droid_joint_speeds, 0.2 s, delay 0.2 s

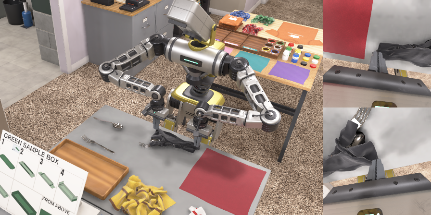R joints 70 31 -95 125 -113 88 -84, 291 -74 863, 0 0 -100, -1 -100 0, 2. L joints 64 51 -88 131 66 -87 80, 295 160 865, -1 0 -100, -1 -100 0, 2. Torso joints 431. Base. Camera 1433 566 1952, -71 -38 -59, -50 86 5

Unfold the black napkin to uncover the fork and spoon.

[-0.04, -0.01, -0.04, -0.01, -0.07, -0.03, 0.02, 1.00, -0.04, 0.01, -0.03, 0.02, -0.06, 0.02, 0.02, 0.96, 0.000, 0.000, 0.000, 0.00]
